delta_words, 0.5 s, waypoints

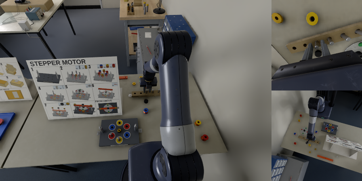R 83 710 533, 0 100 -1, 100 0 6, 28. Base. Head -3 53. Camera 758, 0 80 60, 100 0 0

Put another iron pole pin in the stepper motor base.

R down 1 near 1 tipaway 1 close 18 B500500501 E500500
